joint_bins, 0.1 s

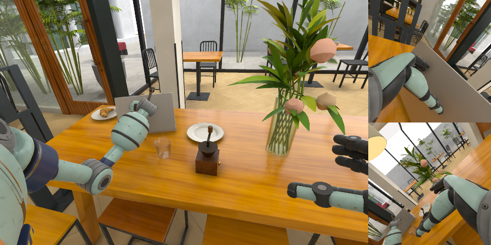R joints 34 34 -7 131 -104 66 -104, 464 -87 403, -9 96 -25, 99 10 3, 96, tips 15 -12 123, 21 106 124, 4 106 125, -13 107 122. L joints 21 24 26 89 -41 -77 120, 492 723 164, 60 61 -52, 71 -71 -1, 96, tips 15 12 123, 21 -106 124, 4 -106 125, -13 -107 122. Torso joints 380. Camera 247 -145 561, 42 76 -50, 86 -50 -5

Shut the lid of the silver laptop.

128 128 128 128 128 128 128 255 128 128 128 128 128 128 128 128 128 128 128 128 133 132 127 112 128 136 133 255 128 128 128 128 128 128 128 128 128 128 128 128 128
